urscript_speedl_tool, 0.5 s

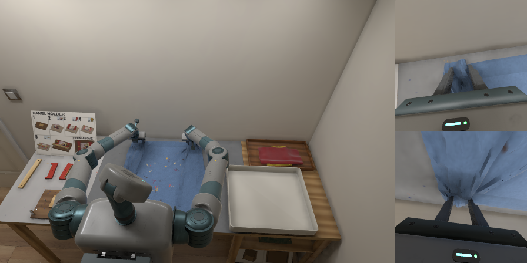R -15 1329 1229, 2 88 47, -100 0 5, 46. L -384 1328 1242, 2 88 47, 100 0 -4, 46. Base. Camera 1349, 1 70 71, 100 -2 0

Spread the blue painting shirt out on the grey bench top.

speedl(in_tool([-0.004, -0.002, -0.020, 0.00, 0.00, -0.01]), a=5) # right
rq_move(164) # right
speedl(in_tool([0.003, 0.002, -0.018, 0.00, 0.00, 0.00]), a=5) # left
rq_move(164) # left
set_base([0.000, 0.000, 0.000])
